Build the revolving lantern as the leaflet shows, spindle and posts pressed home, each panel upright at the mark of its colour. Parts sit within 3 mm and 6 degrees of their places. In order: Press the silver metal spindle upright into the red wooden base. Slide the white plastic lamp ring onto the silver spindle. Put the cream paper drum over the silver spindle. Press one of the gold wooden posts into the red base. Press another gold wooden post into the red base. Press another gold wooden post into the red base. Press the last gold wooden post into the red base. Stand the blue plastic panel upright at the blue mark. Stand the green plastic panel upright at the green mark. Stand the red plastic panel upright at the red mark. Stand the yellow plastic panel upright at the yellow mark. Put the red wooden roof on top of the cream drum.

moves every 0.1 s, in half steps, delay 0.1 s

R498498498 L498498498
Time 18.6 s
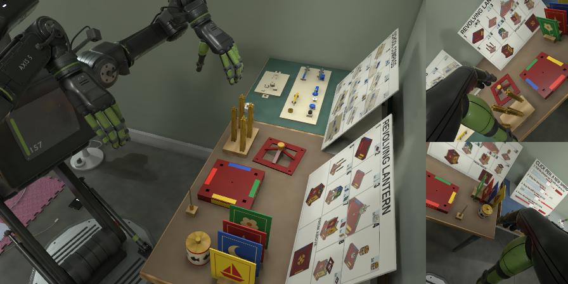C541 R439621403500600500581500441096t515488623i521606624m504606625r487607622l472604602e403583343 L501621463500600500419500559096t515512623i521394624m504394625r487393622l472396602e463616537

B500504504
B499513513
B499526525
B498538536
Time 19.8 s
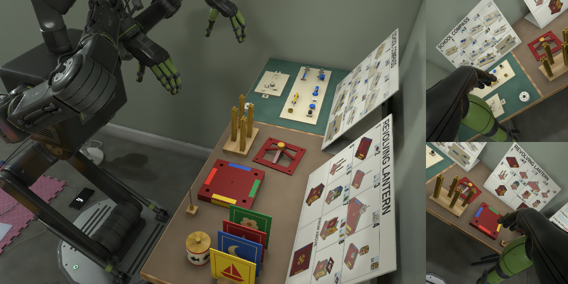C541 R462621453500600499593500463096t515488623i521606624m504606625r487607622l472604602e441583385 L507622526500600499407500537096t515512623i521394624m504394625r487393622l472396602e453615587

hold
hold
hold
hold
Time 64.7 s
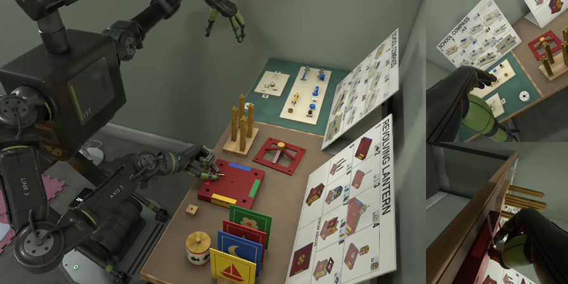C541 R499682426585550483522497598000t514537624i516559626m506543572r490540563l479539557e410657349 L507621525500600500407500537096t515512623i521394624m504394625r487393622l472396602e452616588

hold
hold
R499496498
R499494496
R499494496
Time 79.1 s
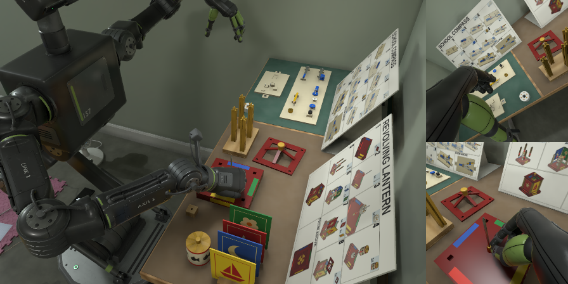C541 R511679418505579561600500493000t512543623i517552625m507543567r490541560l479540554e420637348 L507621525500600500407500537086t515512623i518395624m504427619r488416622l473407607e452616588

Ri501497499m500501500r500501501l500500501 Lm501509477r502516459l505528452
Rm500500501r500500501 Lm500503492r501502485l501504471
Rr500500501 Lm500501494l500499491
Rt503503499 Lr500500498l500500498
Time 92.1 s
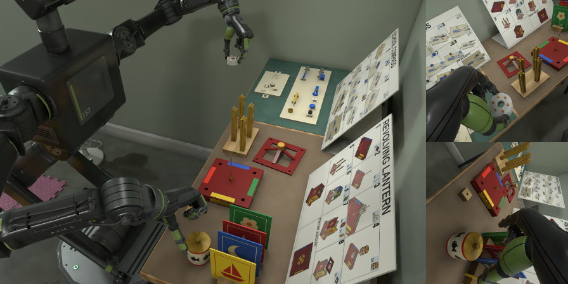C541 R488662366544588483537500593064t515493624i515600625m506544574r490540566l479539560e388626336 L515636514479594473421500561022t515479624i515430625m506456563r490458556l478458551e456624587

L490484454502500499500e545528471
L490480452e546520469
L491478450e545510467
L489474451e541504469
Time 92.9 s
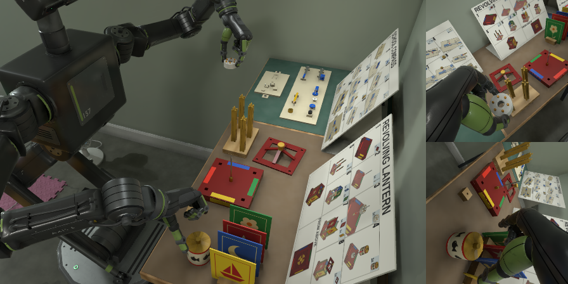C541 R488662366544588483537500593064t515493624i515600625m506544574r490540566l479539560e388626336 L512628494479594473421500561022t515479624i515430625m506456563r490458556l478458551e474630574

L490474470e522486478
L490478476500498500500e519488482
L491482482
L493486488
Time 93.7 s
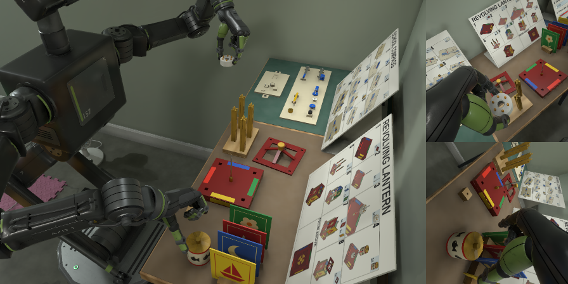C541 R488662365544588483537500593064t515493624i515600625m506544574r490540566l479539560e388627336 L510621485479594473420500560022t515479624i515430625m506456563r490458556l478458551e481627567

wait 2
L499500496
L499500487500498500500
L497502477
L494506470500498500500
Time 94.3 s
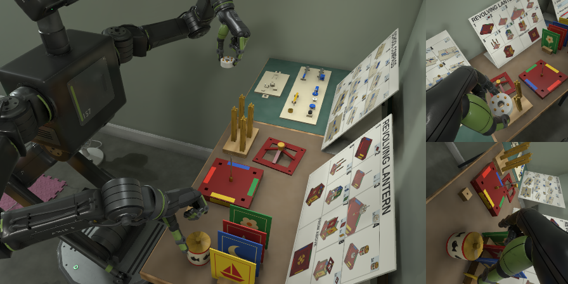C541 R488662366544588483537500593064t515493624i515600625m506544574r490540566l479539560e388627336 L510621484480594473420500559022t515479624i515430625m506456563r490458556l478458551e481627566

L495508461500496500500t502490498r500499500
L496510452499494498500
L496512448
L495514450500496500500
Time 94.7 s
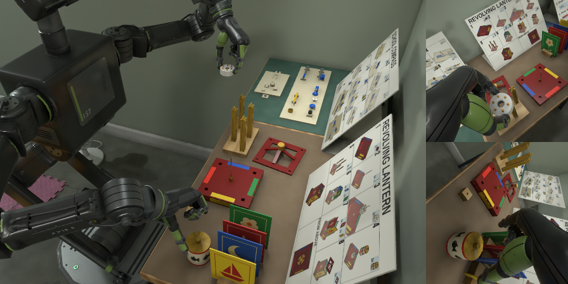C541 R488662365544588483537500593064t515493624i515600625m506544574r490540566l479539560e388627336 L510624474481594472418500557021t516479624i515429625m506456563r490457556l478458551e485627561

L496514452500496500500
L498514451500494500500
L498516451
L497516454498496501500
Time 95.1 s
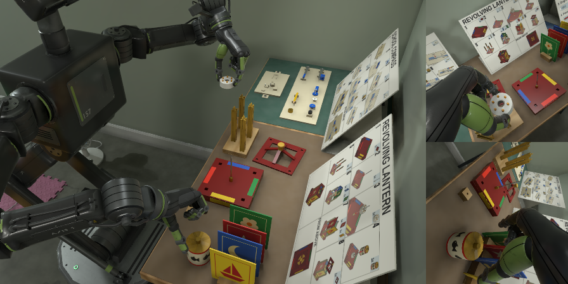C541 R488662365544588483537500593064t515493624i515600625m506544574r490540566l479539560e388627336 L509627463481594472416500554021t516479624i515429625m506456563r490457556l478458551e490628553

L497516456497496499500
L498516458499496498500
L498518458500494500500
L500520457500494500500
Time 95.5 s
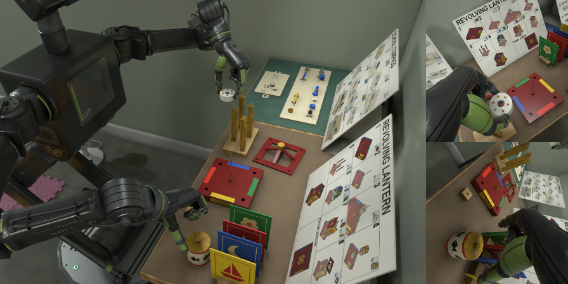C541 R488662365544588483537500593064t515493624i515600625m506544574r490540566l479539560e388627336 L509631454482594471415500552021t516479624i515429625m506456563r490457556l478458551e493630545

L500522457500496500500t500491498
L498522458500496500500e509502468
L498520458499496498500
L501520459499496498500
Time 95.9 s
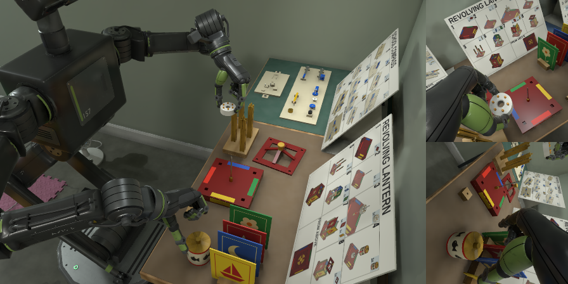C541 R488662365544588483537500593064t515493624i515600625m506544574r490540566l479539560e388626336 L509636444483594470413500549021t516479624i515429625m506456563r490457556l478458551e496631537

L503526458500496500500
L502526456498494501500
L500528457
L501528459499496498500
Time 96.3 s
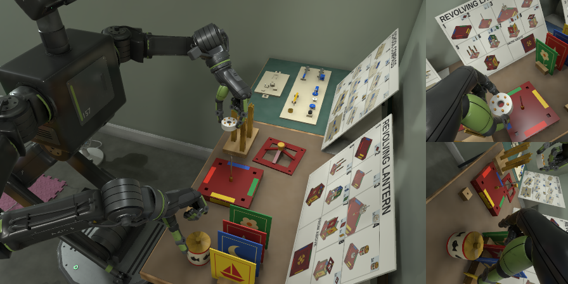C541 R488662365544588483537500593064t515493624i515600625m506544574r490540566l479539560e388626336 L510642434484594469411500546021t515479624i515429625m506456563r490457556l478458551e497633529

L502530461499496498500
L502530461500494500500
L504528466
L504522473
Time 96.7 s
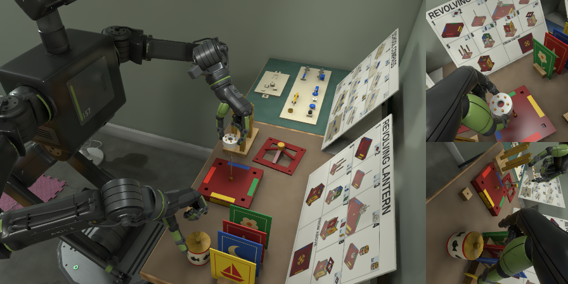C541 R488662365544588483537500593064t515493624i515600625m506544574r490540566l479539560e388626336 L511649425485594469410500543021t515479624i515429625m506456563r490457556l478458551e498636522

L502516482499498498500
L499510487
L500504494
hold
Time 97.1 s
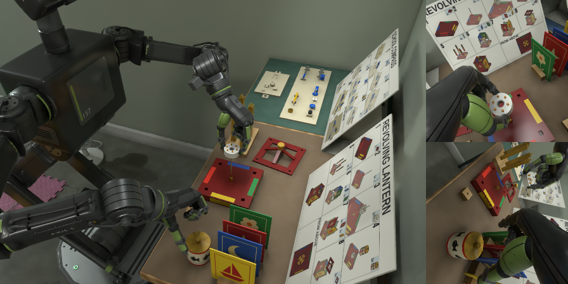C541 R488662365544588483537500593064t515493624i515600625m506544574r490540566l479539560e388626336 L511653421486594469409500542021t515479624i515429625m506456563r490457556l478458551e498638517

L499498503
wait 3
L500498504
hold
hold
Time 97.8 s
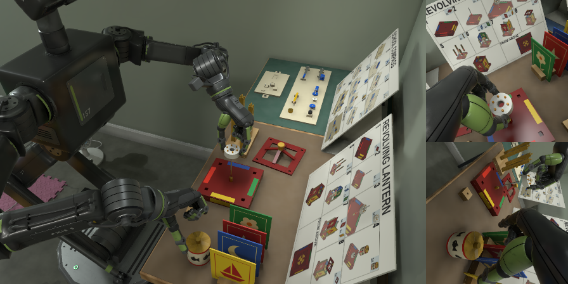C541 R488662365544588483537500593064t515493624i515600625m506544574r490540566l479539560e388626336 L511653421486594469409500542021t515479624i515429625m506456563r490457556l478458551e498638517

hold
L498502505
L498504505
L498508505
L496510506
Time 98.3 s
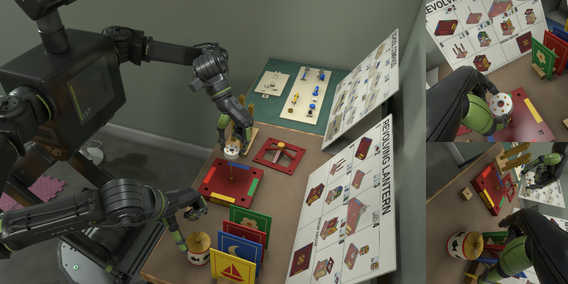C541 R488662365544588483537500593064t515493624i515600625m506544574r490540566l479539560e388626336 L511654421486594469409500542021t515479624i515429625m506456563r490457556l478458551e498639518

L498514505
L499516503
L499516503
L497516503
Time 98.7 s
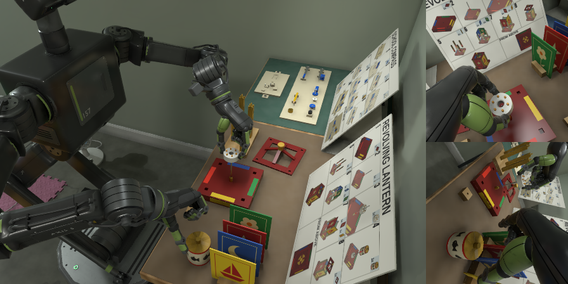C541 R488662365544588483537500593064t515493624i515600625m506544574r490540566l479539560e388626336 L511657421486594469409500542021t515479624i515429625m506456563r490457556l478458551e497640519

L497518503
L499518503
L500520504t499491499
L500520504
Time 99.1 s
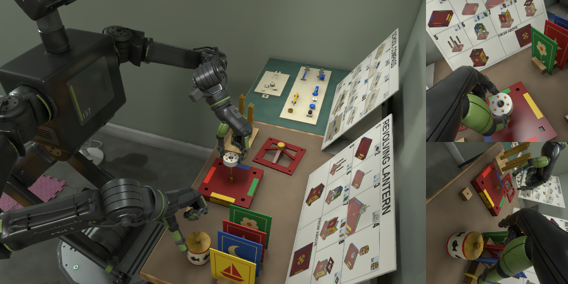C541 R488662365544588483537500593064t515493624i515600625m506544574r490540566l479539560e388626336 L511662422486594469409500542021t515479624i515429625m506456563r490457556l478458551e496643520

L500518504e499506507
L501520502e500504504
L501520502
L498520501
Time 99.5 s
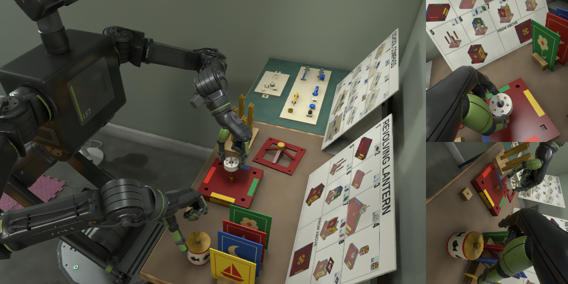C541 R488662365544588483537500593064t515493624i515600625m506544574r490540566l479539560e388626336 L511666422486594469409500542022t514479624i515429625m506456563r490457556l478458551e496645521

L499520503
L499518503t502491498
L499518503
L501518502
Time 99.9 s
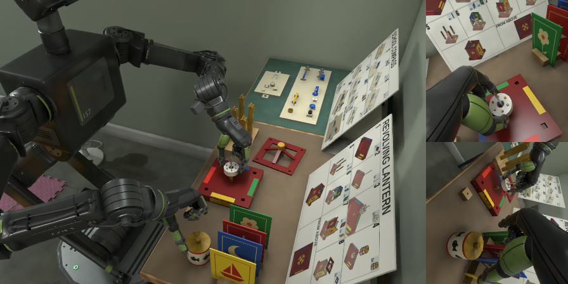C541 R488662365544588483537500593064t515493624i515600625m506544574r490540566l479539560e388626336 L511671422486594469409500542021t514479624i515429625m506456563r490457556l478458551e495647522

L501516502500498500500
L499512503
L497508503
L497506503
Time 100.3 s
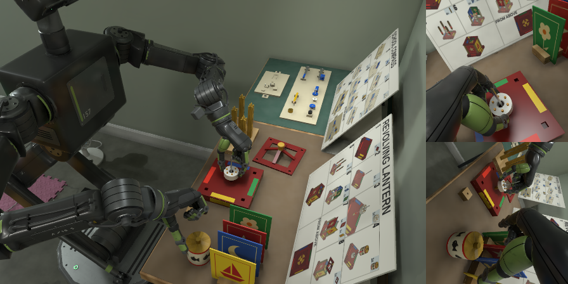C541 R488662365544588483537500593064t515493624i515600625m506544574r490540566l479539560e388626336 L511675422486594469409500542021t515479624i515429625m506456563r490457556l478458551e495649522

hold
hold
hold
L500498500
L500500500
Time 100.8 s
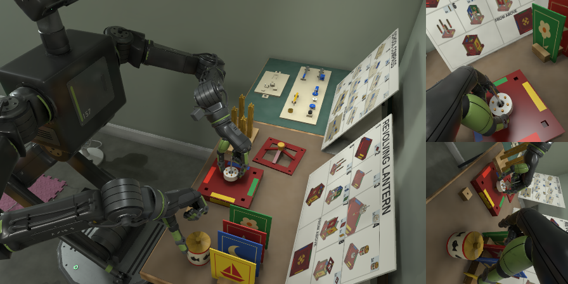C541 R488662365544588483537500593064t515493624i515600625m506544574r490540566l479539560e388626336 L511675422486594469409500541021t515479624i515429625m506456563r490457556l478458551e494650522

L498502501
L498504501
L500506500
L500506500
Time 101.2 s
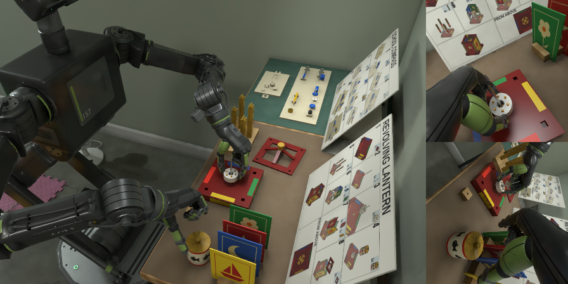C541 R488662365544588483537500593064t515493624i515600625m506544574r490540566l479539560e388626336 L511676421486594469409500542021t515479624i515429625m506456563r490457556l478458551e494650522

L501506502
L499506503
L500506504
L500506504
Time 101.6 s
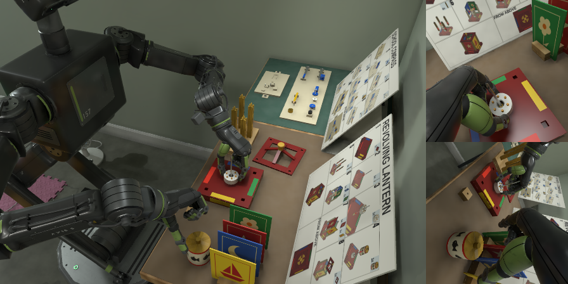C541 R488662365544588483537500593064t515493624i515600625m506544574r490540566l479539560e388626336 L511678421486594469409500542022t515479624i515429625m506456563r490457556l478458551e494651522

L500506504
L497506503
hold
L499500503
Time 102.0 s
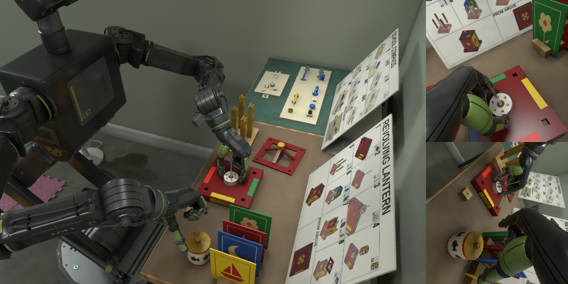C541 R488662365544588483537500593064t515493624i515600625m506544574r490540566l479539560e388626336 L511680421486594469409500542022t515479624i515429625m506456563r490457556l478458551e493652522

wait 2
L499500503
Lt501493499i501507499
Lt500498500i500502500
Lt500501500i500499500
Lt500503500i500497500
Lt500505500i500495500
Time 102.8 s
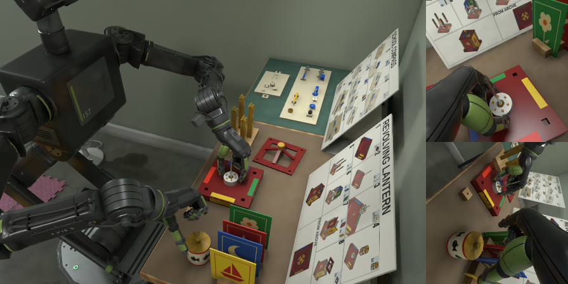C541 R488662365544588483537500593064t515493624i515600625m506544574r490540566l479539560e388626336 L511680422486594469409500542023t515480624i515428626m506456563r490457556l478458551e493652522

Lt500510500i500489500m500501505r500502503l501502502
L498498501t500510500i500491500m500500506r500501503l500501503
Lt500509500m500500506r500502507l501502506
Lt500503500i500499500m500500506r500500504l500501504
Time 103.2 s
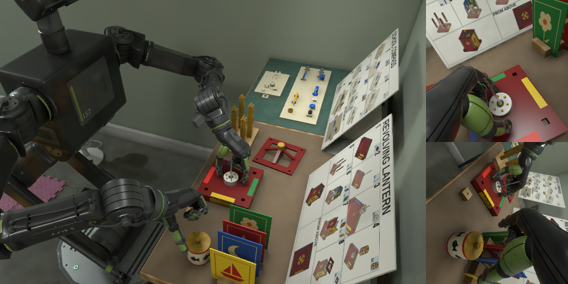C541 R488662365544588483537500593064t515493624i515600625m506544574r490540566l479539560e388626336 L511680421486594469409500542037t515489624i515418626m506456568r490458559l478459553e493652522

Lt500499500m500501505r500501503
L499498503r500500502l500500502
Lm500500502
Lr500500502
Lr500500502l500500502
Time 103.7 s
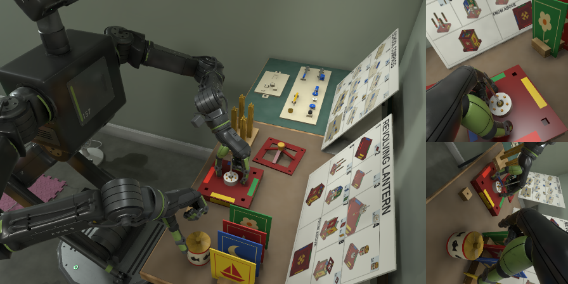C541 R488662365544588483537500593064t515493624i515600625m506544574r490540566l479539560e388626336 L511680421486594469409500542038t515490624i515418626m506457574r490459564l478460558e493652522

hold
Lr500501501
L500490504
L501480508500502500500
L504468509502502499500t500499500
L504462511502504499500
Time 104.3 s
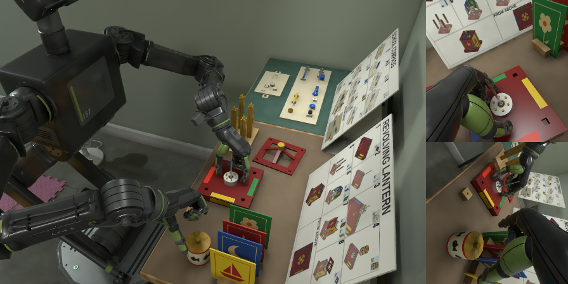C541 R488662365544588483537500593064t515493624i515600625m506544574r490540566l479539560e388626336 L511679422486594469409500542038t515490624i515418626m506457574r490460566l478460560e494652523

L504454511504508499500
L505448513506510498500t500499500i500501500
L506444515507514495500e511460506
L505446517506520493500e510458509
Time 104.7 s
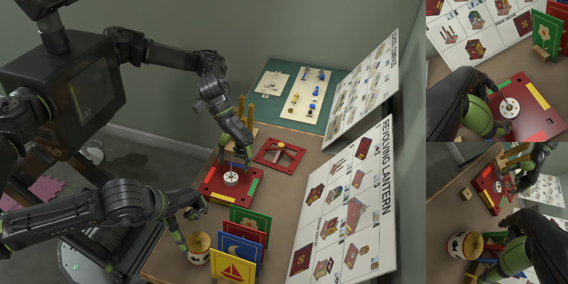C541 R488662365544588483537500593064t515493624i515600625m506544574r490540566l479539560e388626336 L512670424486595473411500546037t515489624i515418626m506457574r490460566l478460560e495646523

L505446517506524493500t500494500i500505500m500500499r500500499l501500499
L504446516509528494500t500497500i500502500m500500501r500500501l501500500
L504446516508532493500t500496500i500504500m500500499r500499500
L504452516508534493500t500501500i500501500m500500501r500500501
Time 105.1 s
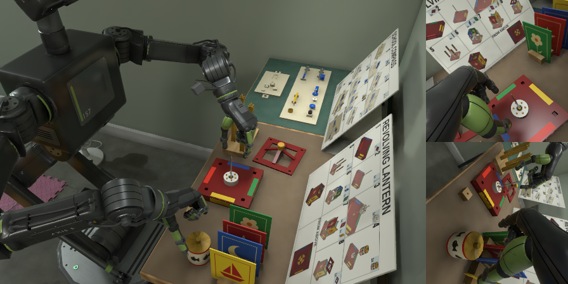C541 R488662365544588483537500593064t515493624i515600625m506544574r490540566l479539560e388626336 L514658428486597480421501561031t515485624i515421626m506456574r490460565l479460559e497638525

L505460517508534493500t500499500
L504468520506534493500i500501500
L504476522507532495500
L504482522505530496500
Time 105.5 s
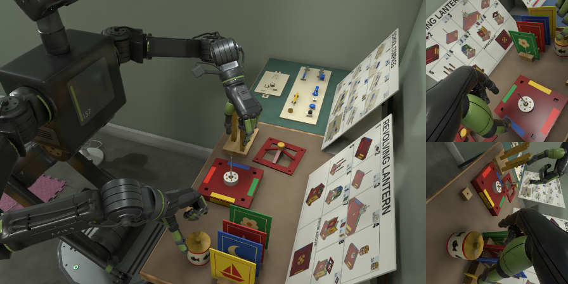C541 R488662365544588483537500593064t515493624i515600625m506544574r490540566l479539560e388626336 L515650431488599489439501579030t515485624i515422626m506457575r490460566l479460560e498633526

L504486522503530497500t500495500i500506499m500500499r500500499l500500499
L504488522503530497500t500498500i500501500m500500499r499500500l500501500
L506490521502530495500t500496500i500504500r500500499
L507490523502530495500t499500500i500500501r500500501
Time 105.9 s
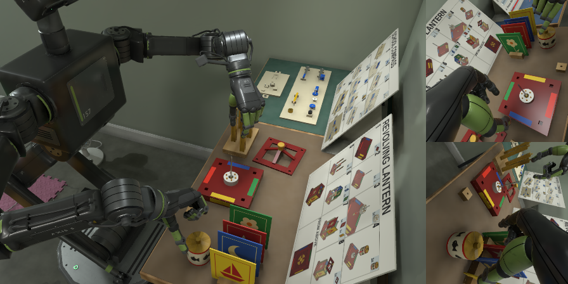C541 R488662365544588483537500593064t515493624i515600625m506544574r490540566l479539560e388626336 L516647436489599495458499591025t515482624i515426625m506457574r490460566l479461559e498631528

L508492525502528495500i499500500m500500501
L506492526502530495500t499500500i500501500
L505492524500530496500t500499500i500500499
L505494524500530496500i500502500
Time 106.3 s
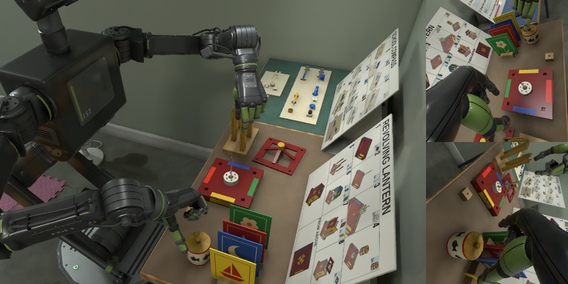C541 R488662365544588483537500593064t515493624i515600625m506544574r490540566l479539560e388626336 L518646441492600499479499598025t515481624i515426626m506457574r490460567l479461560e498631529

L504494526500530496500t500498500i500501500
L504494526500530496500t500499500r500500499
L505494528499530496500t501494499i501505499m500500499l500499499
L505494528499530496500t501500500i500501500m500499500l500499500
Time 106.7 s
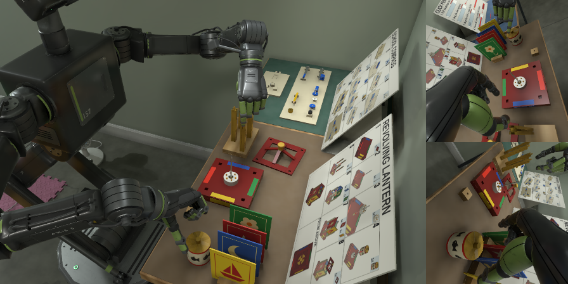C541 R488662365544588483537500593064t515493624i515600625m506544574r490540566l479539560e388626336 L519645446496600500502500600023t515480624i515427626m506457574r490460566l479461560e498631530

L506494530499530496500t500496499i500505499m500500499l500500499
L504496531499530496500t500502500i500499500m500500501l500500501e500490506
L504498526499526498500t500497500i500503500m500500499l501500500e500492504
L504498522499520498500t500493499i500506499m500500497r500500497l500500498
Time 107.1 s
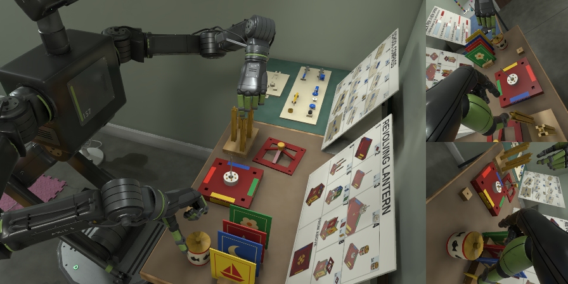C541 R488662365544588483537500593064t515493624i515600625m506544574r490540566l479539560e388626336 L521644452498600500524500597018t515477624i516430625m506457574r490460566l479461559e497631531

L502500516499516498500l501500497
L501498513499512498500t499502501i499497501m500500502r500500501l500500501
L499498509t500506501m500500502r500500502l500500502
Lm500500502
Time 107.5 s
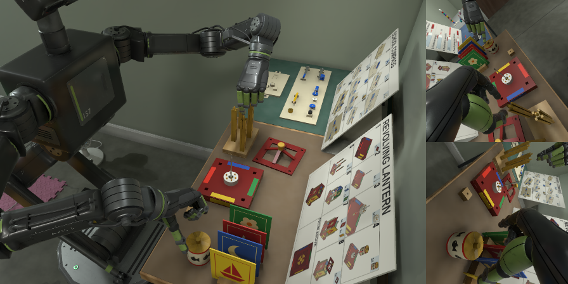C541 R488662365544588483537500593064t515493624i515600625m506544574r490540566l479539560e388626336 L522644455500600499537501593011t515472623i515434624m506457571r490460564l479461557e497630532

Li500499500m500500501
hold
hold
Rt500499500i501502500m500500505
Rt500498500i504503500m499505523
